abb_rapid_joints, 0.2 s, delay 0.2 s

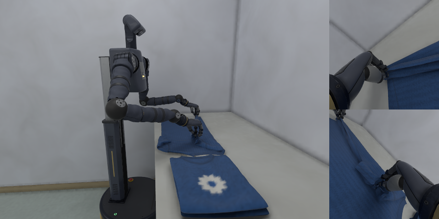R joints 7 55 -41 111 28 -20 19, 472 -189 61, 30 22 -93, 76 53 37, 0, tips 15 39 125, 22 51 126, 1 50 126, -12 47 122, -28 49 109. L joints -7 18 0 106 -1 -46 23, 520 322 39, 30 6 -95, -93 -20 -31, 0, tips 14 -37 125, 21 -50 126, 4 -51 126, -13 -47 122, -28 -49 109. Torso joints 802. Base. Camera 378 -1178 447, -9 97 -23, 100 9 -2
T_ROB_R: MoveAbsJ [6.5,54.6,-41.2,110.8,27.8,-19.6,19.4], vmax, fine, tool0;
T_ROB_R: g_MoveTo 0.0;
T_ROB_R: Set_thumb [14.7,39.4,125.1];
T_ROB_R: Set_index [22.0,51.2,126.0];
T_ROB_R: Set_middle [1.4,50.3,125.8];
T_ROB_R: Set_ring [-12.4,46.8,121.7];
T_ROB_R: Set_little [-28.0,49.1,109.5];
T_ROB_L: MoveAbsJ [-6.9,17.6,0.1,105.7,-0.8,-45.9,22.9], vmax, fine, tool0;
T_ROB_L: g_MoveTo 0.0;
T_ROB_L: Set_thumb [14.3,-36.8,124.8];
T_ROB_L: Set_index [21.5,-50.4,125.7];
T_ROB_L: Set_middle [4.3,-51.0,125.9];
T_ROB_L: Set_ring [-12.7,-47.0,121.9];
T_ROB_L: Set_little [-27.7,-48.9,109.1];
Set_torso [802.1];
Set_base [0.0,0.0,0.0];

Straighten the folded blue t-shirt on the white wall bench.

T_ROB_R: MoveAbsJ [10.9,52.5,-44.7,106.0,30.0,-18.3,17.4], vmax, fine, tool0;
T_ROB_R: Set_thumb [20.4,79.5,103.3];
T_ROB_R: Set_index [17.9,26.7,113.7];
T_ROB_R: Set_middle [4.8,39.7,119.2];
T_ROB_R: Set_ring [-12.4,47.3,121.1];
T_ROB_L: MoveAbsJ [-5.5,17.4,-0.2,103.6,-0.9,-45.1,22.8], vmax, fine, tool0;
T_ROB_L: Set_thumb [19.9,-76.7,103.5];
T_ROB_L: Set_index [18.2,-26.8,113.4];
T_ROB_L: Set_middle [4.9,-38.8,119.0];
T_ROB_L: Set_little [-27.5,-49.2,109.1];
